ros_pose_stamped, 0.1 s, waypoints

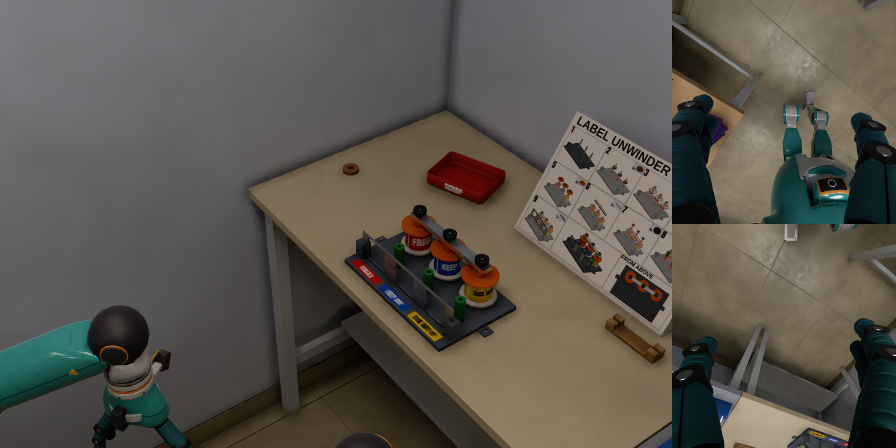R 404 -171 1121, 0 0 -100, 0 100 0, 126, tips 0 -75 146, 12 74 147, -12 74 147. L 467 169 1127, 0 0 -100, 0 -100 0, 126, tips 0 75 145, 12 -74 147, -12 -74 147. Base. Camera -90 -364 2104, 71 31 -63, 38 -92 -2
right_pose: {position: {x: 0.4044, y: -0.1713, z: 1.1206}, orientation: {x: 0.001, y: 1.000, z: 0.000, w: 0.000}}
right_gripper: {position: 0.1261}
right_thumb: {thumb_x: 0.0000, thumb_y: -0.0749, thumb_z: 0.1456}
right_index: {index_x: 0.0115, index_y: 0.0736, index_z: 0.1467}
right_middle: {middle_x: -0.0115, middle_y: 0.0736, middle_z: 0.1467}
left_pose: {position: {x: 0.4667, y: 0.1693, z: 1.1270}, orientation: {x: -1.000, y: 0.000, z: 0.000, w: 0.000}}
left_gripper: {position: 0.1261}
left_thumb: {thumb_x: 0.0000, thumb_y: 0.0751, thumb_z: 0.1454}
left_index: {index_x: 0.0115, index_y: -0.0741, index_z: 0.1465}
left_middle: {middle_x: -0.0115, middle_y: -0.0741, middle_z: 0.1465}
base: {forward: 0.0000, left: 0.0000, turn_left: 0.000}

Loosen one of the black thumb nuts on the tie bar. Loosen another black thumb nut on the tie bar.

right_pose: {position: {x: 0.4047, y: -0.1715, z: 1.1207}, orientation: {x: 0.001, y: 1.000, z: 0.000, w: 0.000}}
left_pose: {position: {x: 0.4674, y: 0.1700, z: 1.1275}, orientation: {x: -1.000, y: 0.000, z: 0.000, w: 0.000}}
base: {forward: 0.0870, left: -0.0041, turn_left: -0.016}
